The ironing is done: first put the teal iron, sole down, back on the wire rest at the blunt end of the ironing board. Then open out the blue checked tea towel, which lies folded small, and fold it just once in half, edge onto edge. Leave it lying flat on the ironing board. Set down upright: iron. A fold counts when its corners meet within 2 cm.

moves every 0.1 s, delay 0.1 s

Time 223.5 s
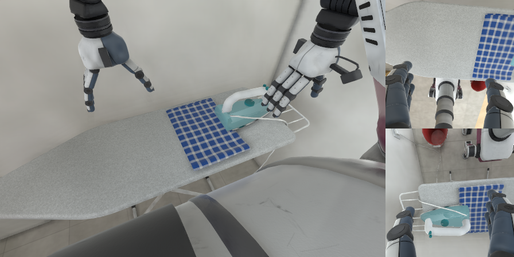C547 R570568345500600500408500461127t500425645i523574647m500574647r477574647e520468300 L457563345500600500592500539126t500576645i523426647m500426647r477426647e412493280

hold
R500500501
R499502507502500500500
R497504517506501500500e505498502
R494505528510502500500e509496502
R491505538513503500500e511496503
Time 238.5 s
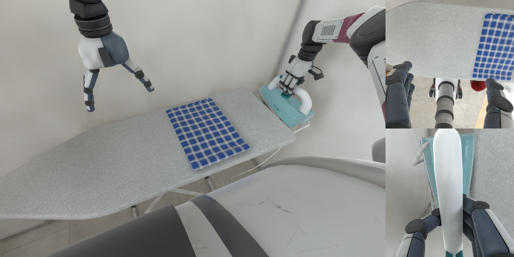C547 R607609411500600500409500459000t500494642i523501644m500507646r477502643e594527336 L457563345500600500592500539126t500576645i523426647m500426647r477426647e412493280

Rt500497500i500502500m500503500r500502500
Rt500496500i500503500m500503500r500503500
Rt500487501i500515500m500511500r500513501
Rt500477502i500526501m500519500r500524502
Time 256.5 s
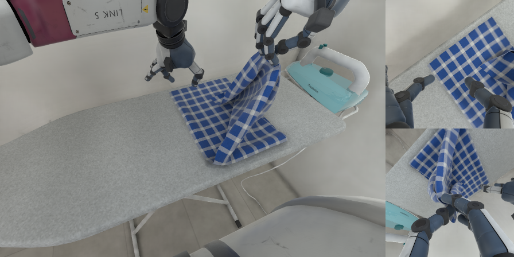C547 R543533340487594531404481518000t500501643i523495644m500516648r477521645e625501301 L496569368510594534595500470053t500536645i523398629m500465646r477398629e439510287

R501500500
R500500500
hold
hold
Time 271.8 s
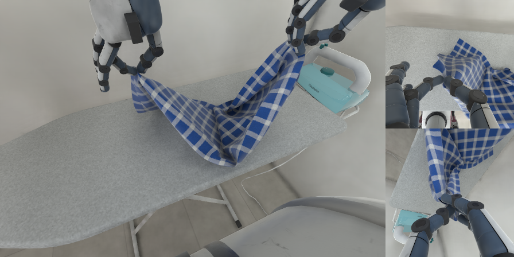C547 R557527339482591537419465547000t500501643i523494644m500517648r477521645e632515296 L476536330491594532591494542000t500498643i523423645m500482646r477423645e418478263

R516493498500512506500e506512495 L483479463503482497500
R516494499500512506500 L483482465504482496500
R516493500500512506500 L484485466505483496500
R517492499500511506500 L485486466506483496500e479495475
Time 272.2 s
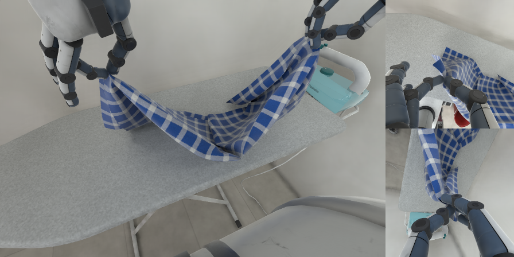C547 R563525339480590540430458559000t500501643i523494644m500517648r477521645e635519294 L470529317488593536579487560000t500498643i523423645m500482646r477423645e412472253

R517492499501511506500 L485487467506483495500e475505483
R516494500500512506500 L485489469506483495500t500488493e474510487
R516493499500512505500 L485489469507484495500e478508485
R517493499500512506500 L486489468507484495500e480507484
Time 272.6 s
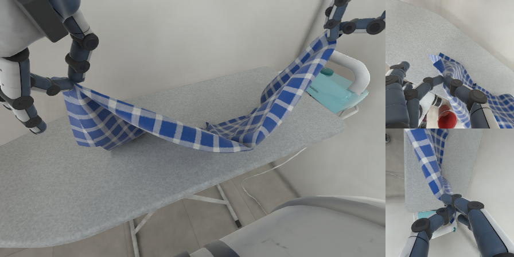C547 R570522339479588544445453569000t500501643i523494644m500517648r477521645e637523291 L464524303485590542561475575000t500498643i523423645m500482646r477423645e403472244

R516493499501512506500 L486489469507484495500e482505483
R515494499500511505500 L486490471506484495500e486501480
R513494499500509504500 L488491475505486496500e490498480
R510495499500507504500 L491493481504490497500e493500487
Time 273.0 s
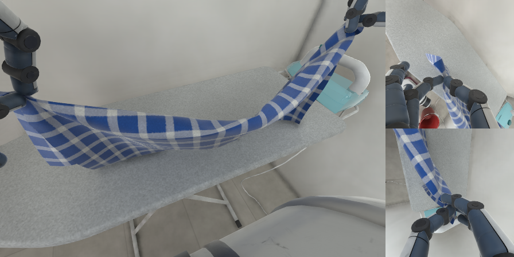C547 R577519339479586547461449576000t500501643i523494644m500517648r477521645e639526288 L458520291482586548541462583000t500498643i523423645m500482646r477423645e395474236

R506498500500505502500 L496496490502495498500e496502495
L498499496t500490494m500519492e500501499
Lt500495497i500501501m500512496e500501501
Lt500496498m500509497
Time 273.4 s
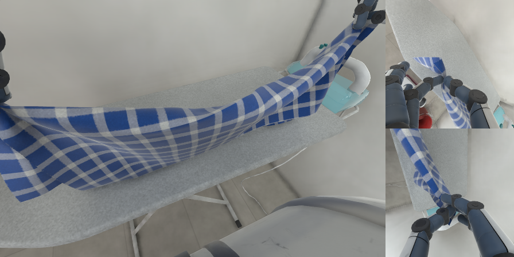C547 R579518338480585548467448579000t500501643i523494644m500517648r477521645e639527287 L456518287481585549534459585000t500498643i523423645m500482646r477423645e393474233

hold
Li500499500
Li500499500
hold
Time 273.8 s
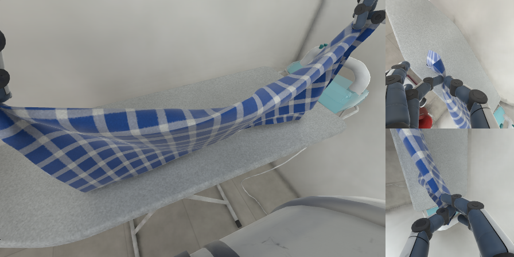C547 R579518338480585548467448578000t500501643i523494644m500517648r477521645e639527287 L456518287481585549534459585000t500498643i523423645m500482646r477423645e392475233

hold
hold
hold
hold
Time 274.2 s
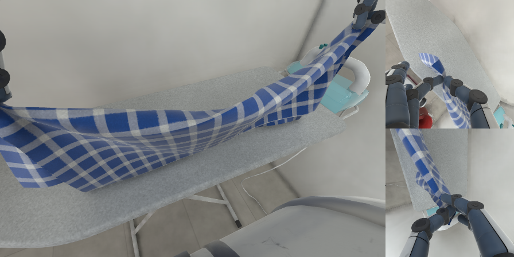C547 R579518338480585548467448578000t500501643i523494644m500517648r477521645e639527287 L456518287481585549534459585000t500498643i523422645m500482646r477423645e392475233

hold
hold
hold
hold
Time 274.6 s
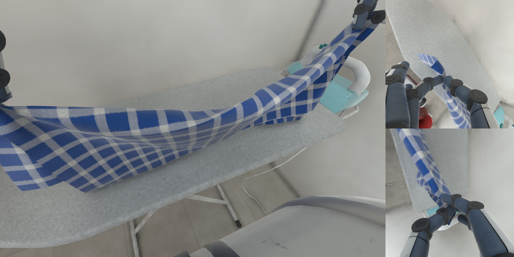C547 R579518338480585548467448578000t500501643i523494644m500517648r477521645e639527287 L456518287481585549534459585000t500499643i523422645m500482646r477423645e392475233

hold
hold
hold
hold
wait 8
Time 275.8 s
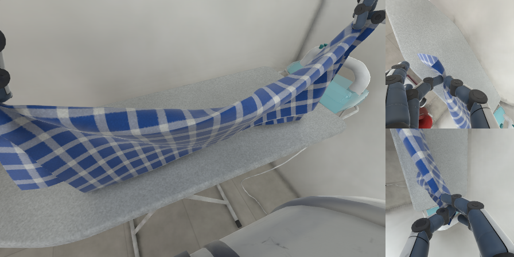C547 R579518338480585548467448578000t500501643i523494644m500517648r477521645e639527288 L456518287481585549534459585000t500499643i523422645m500482646r477423645e392475233

hold
hold
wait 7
R505493501503500501500 L496493498502499501500
R509486503505500502500 L491486496505499502500
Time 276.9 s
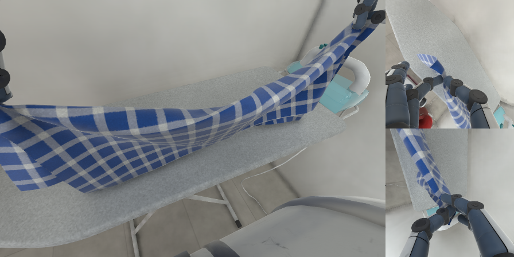C547 R579518338480585548467448578000t500501643i523494644m500517648r477521645e639527287 L456518287481585549534459585000t500499643i523422645m500482646r477423645e392475233

R512482504507500503500 L488482494507500503500
R511485505506500503500 L488485495506500503500
R506501507501500501500 L491501501501500501500
R500519510496500498500 L494519507496500499500
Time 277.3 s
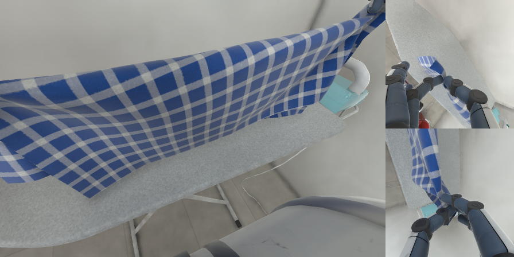C547 R583512340477580555469440574000t500501643i523494644m500517648r477521645e640529286 L452512285478580555535454581000t500499643i523422645m500482646r477423645e390474227

R495530514493500496500e501503498 L494530513493500497500
R493532516493500496500e500500499 L493532516492500497500e493518517
R492532519493500497500 L492532519492500497500t500494497m500512496
R490534524492500497500 L490534524492500497500t500492496m500514495
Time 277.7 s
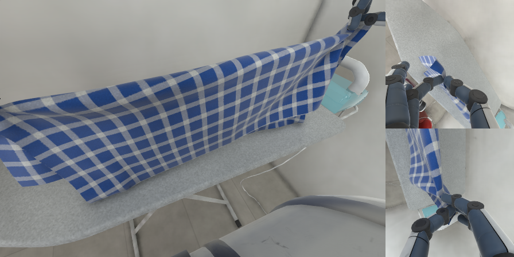C547 R582523346480585549467447578000t500501643i523494644m500517648r477521645e640530286 L449523290480585548534460585000t500499643i523422645m500482646r477423645e387479232

R489533527492500497500 L489534527492500497500t500494497m500512496
R489533527492500497500 L489534527493500496500t500492496m500514495
R489533527493500497500 L489533527493500496500t500491495m500517493
R488533528493500497500 L488533528493500497500t500489494m500519492
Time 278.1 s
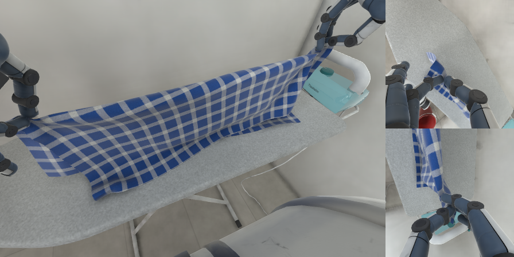C547 R578537356484591538464459584000t500501643i523494644m500517648r477521645e637527291 L445537300484591538532468589000t500499643i523422645m500482646r477423645e385488239

R488532529494500497500 L488532529493500498500t500488493m500521491
R488530529494500497500 L488530529494500497500t500487492m500523490
R488528529495500497500 L488528529495500497500
R487526529495500498500 L487527529495500498500e501520517
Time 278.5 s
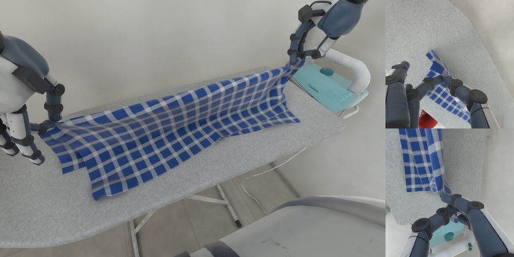C547 R573550367488595528463470588000t500502643i523494644m500517648r477521645e632524299 L440550312488595528531477592000t500498643i523422645m500483646r477423645e384496247

R488526530495500498500 L488525530495500498500
R488525530495500498500 L488525530495500498500
R488525530496500498500 L488525529496500498500
R488524529496500498500 L488525529496500498500
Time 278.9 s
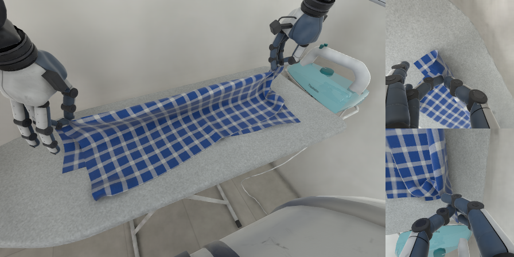C547 R568561379492598520462478590000t500502643i523494644m500517648r477521645e624521309 L435561324492598520530484594000t500498643i523422645m500483646r477423645e386503254

R488522528497500498500 L488523529496500498500
R488521528497500498500 L488521528497500498500
R488519527497500498500e472503521 L489519527497500499500
R488518527498500499500e471506521 L489517527498500499500
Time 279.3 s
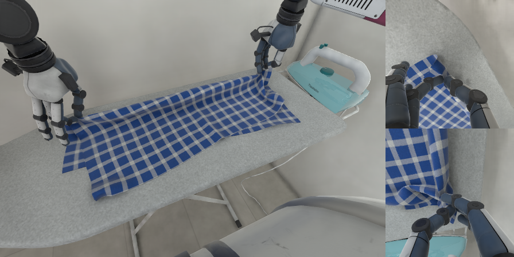C547 R563571391494599514461485591000t500502643i523494644m500517648r477521645e613520319 L430571335495599513530489595000t500498643i523422645m500483646r477423645e389510261

R489517526498500499500 L490517526498500499500
R490516525498500499500 L490516525498500499500
R490514523498500499500 L490514523498500499500
R492512520499501499500 L492512520
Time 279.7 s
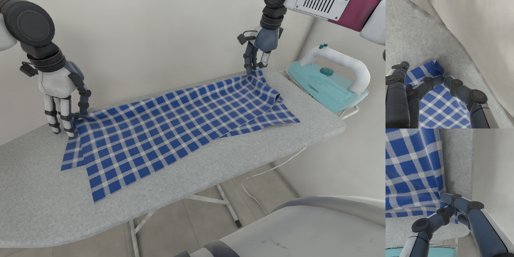C547 R558579402496600509461490591000t500502643i523494644m500517648r477521645e600522328 L426579346497600509530493595000t500498643i523422645m500483646r477423645e395516269

R495507512 L495507512500500500500t500490494m500519492
Lt500494497m500511496
Lt500496498m500509497
hold
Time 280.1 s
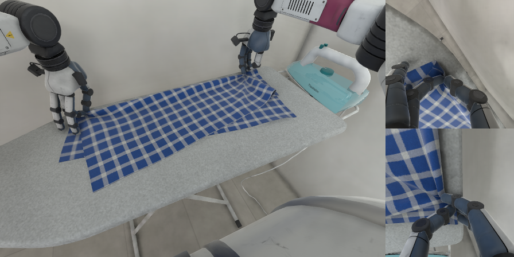C547 R556582407497600508462492592000t500502643i523494644m500517648r477521645e592523331 L424582352498600507530494595000t500499643i523422645m500483646r477423645e399519273

hold
hold
hold
hold
hold
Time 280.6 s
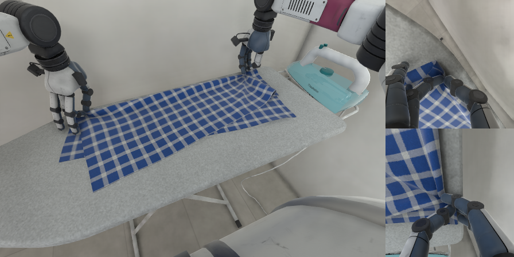C547 R556582407497600508462491592000t500502643i523494644m500517648r477521645e592523331 L423582352497600508530493595000t500499643i523422645m500482646r477423645e399519272

Ri500499499r500499500
Rt500503497i500505501m500490497r500501501 Lt500501500i500496498m500505498r500496498
Rt500484502i500520504m500503499r500507502 Lt500518502i500488493m500495500r500487493
Rt500469503i500533504m500515499r500513502 Lt500531502i500482489m500485501r500481489
Rt500464502i500534502m500519499r500513501 Lt500533501i500484490m500482501
Rt500472501 Lt500526500i500486490r500488492
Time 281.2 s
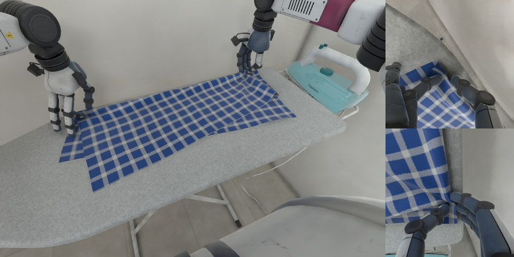C547 R556582407497600508462491592021t500485645i523516647m500524647r477529647e592523331 L423582352497600508530493595024t500517646i523409638m500475646r477409638e398519272

Ri500514499m500508499r500504500 Lt500515499i500491493r500491493
hold
Ri500503500
hold
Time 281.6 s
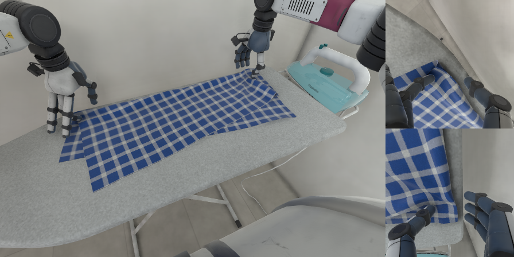C547 R556582407497600508462491592054t500464645i523535647m500535646r477535647e592523331 L423582352497600508530493595053t500536645i523398630m500465646r477398630e398519272

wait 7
R500494500 L500494500
R500486500 L500486500
R500479500 L500479500
R500477500 L500477500
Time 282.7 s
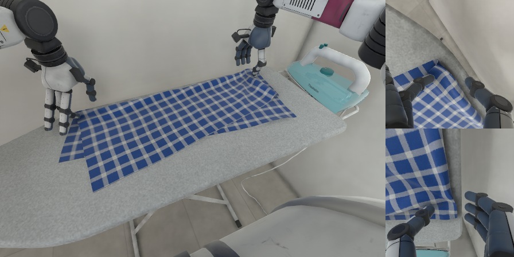C547 R556578407497600508462491592055t500463645i523535647m500535646r477535647e592522331 L423578352497600508530493595054t500537645i523398630m500465646r477397629e399517272

R500478500 L500477501
R500480500 L500480500
R500486500e497497501 L500486500
Re498501502
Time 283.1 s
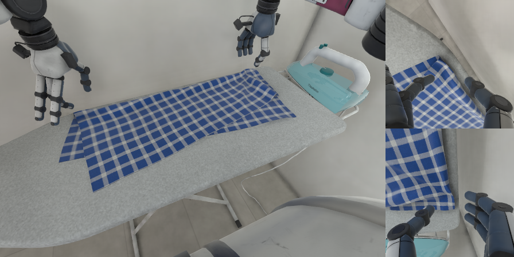C547 R556569408497600508462491592055t500463645i523535647m500535646r477535647e591518331 L423569352497600508530493595054t500537645i523398630m500465646r477397629e400512272

R500500500
hold
hold
L500499499
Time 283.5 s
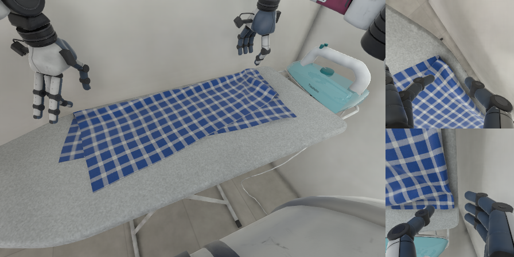C547 R556568407497600508462491592055t500463645i523535647m500535646r477535647e591518331 L423569352497600508530493595054t500537645i523398630m500465646r477397629e400512272

hold
Lt500503501i500502501m500497501r500502502
Lt500514503i500509507m500486503r500510507
R500499500 Lt500527503i500519512m500477502r500520513
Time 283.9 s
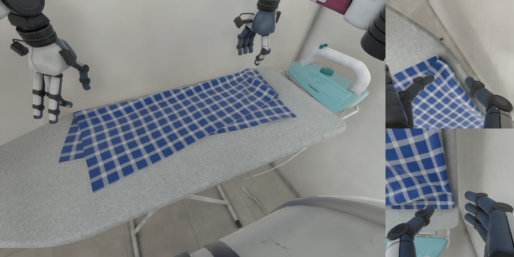C547 R556568407497600508462491592055t500463645i523535647m500535646r477535647e591518331 L423569352497600508530493595056t500538645i523399631m500463647r477398630e400512272

Lt500532501i500524514m500468500r500523514
Lt500528497i500520510m500477498r500519510
Li500512506m500483497
hold
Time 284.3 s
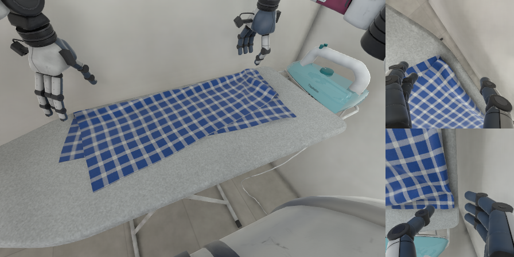C547 R556568407497600508462491592055t500463645i523535647m500535646r477535647e591518331 L423569352497600508530493595123t500571646i523424645m500430648r477424645e400512272

hold
R500500499499499500500 L502499497500505500500t500501500i500503501m500501500r500503501
R501500497 L504498493499510500500t500491500i500511500m500510500r500511501
R501500496 L505497490499515500500t500488500i500512500m500512500r500513500
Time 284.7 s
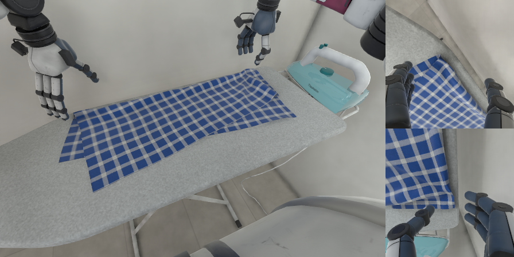C547 R556568407497600507461492592055t500463645i523535647m500535646r477535647e591518331 L424568351498600508534494594126t500574645i523428647m500428647r477427646e399512271

R502500495 L506497488498517500500i500510499m500511499r500511499
R501500495500499499500 L508497487498519500500t500493499i500510499m500510499r500510499
R501500495 L508497487498519500500t500494499i500511500m500511500r500512500
R501500494499499500500 L507496487499519500500t500494499i500512500m500512500r500513500
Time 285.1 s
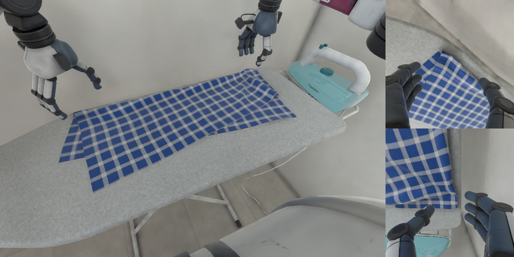C547 R556568405498600507460492591055t500463645i523535647m500535646r477535647e593518330 L427567346499600506557496582101t500562645i523443646m500443646r477442646e397511269

R502500493499499500500 L508496486498519500500t500493499i500512500m500513500r500513500
R502500493499499500500 L508497486498519500500t500492500i500512500m500512500r500512500
R502500493499499500500 L507498487498519500500t500491500i500512500m500512500r500512500
R501500492499498500500 L507498487498519500500t500490500i500505500m500505500r500505500
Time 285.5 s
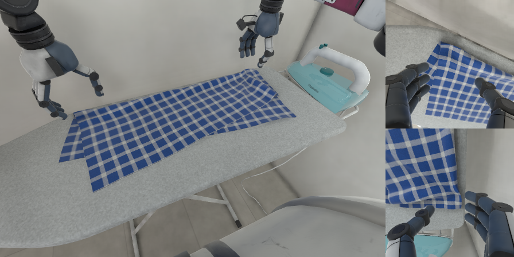C547 R557568402498600506459493591055t500463645i523535647m500535646r477535647e595518329 L430566340500600504577497564079t500554645i523457647m500457646r477458646e394510267

R502500492 L508497487498520500500t500490500i500505500m500505500r500505500
R503500491499499499500 L508498486499520500500t500489500i500504500m500504500r500503500
R503500491499499499500 L507499486499519500500t500490500e494504496
R502500490499498500500 L507499486499519500500t500499500r500502500
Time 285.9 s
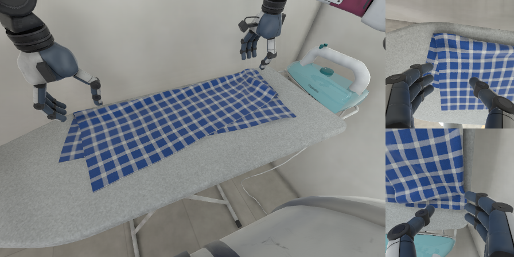C547 R558568399498600505457495590055t500463645i523535647m500535646r477535647e598517328 L433565334500600502592499539062t500544645i523463647m500464647r477464646e393510265

R502500490499498500500 L508500487499519500500t500494500i500505500m500505500r500505500
R503499490 L508499487499519500500t500499500i500501500m500501500r500501500
R503499490499499499500 L507500487499519500500t500491499i500504500m500504500r500503500
R502500490498498499500 L507501487499519500500t500497500i500499500m500498500r500498500
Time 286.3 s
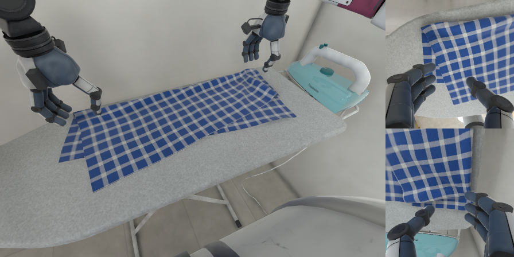C547 R559568394499600504455495589055t500463645i523535647m500535646r477535647e602517326 L436565329501600501599499512054t500539645i523466647m500467647r477466646e391511263

R502501490 L508501487499519500500
R503501490499498500500 L508501486499519500500i500498500r500498500
R503500491499498500500 L508501486500519500500
R502499491 L507502486500519500500
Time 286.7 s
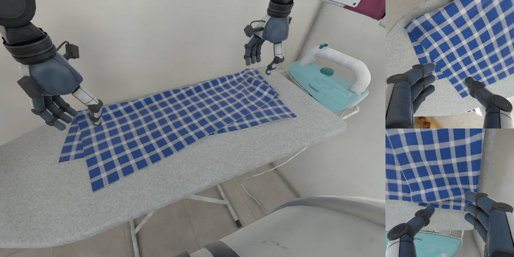C547 R560568390499600503452497588055t500463645i523535647m500535646r477535647e605517324 L440565323500600500599500484053t500536645i523466647m500466647r477465646e389511262

R502500492499499500500e506504497 L507503487499519500500
R502500492499499500500 L507502487499519500500
R502500493499499499500 L508502487500519499500
R501499493499499499500 L507502486500519499500
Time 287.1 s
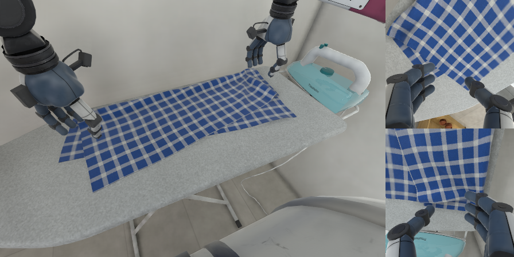C547 R561568387499600501451498587055t500463645i523535647m500535646r477535647e608518322 L443566317500600500590500457053t500537645i523466647m500465647r477465646e387512260

R501500494499499500500 L507503486500519500500
R502501495499499500500 L508503487500520500500
R502500495 L508503487500520500500
R501499495500499500500 L507503487499519500500
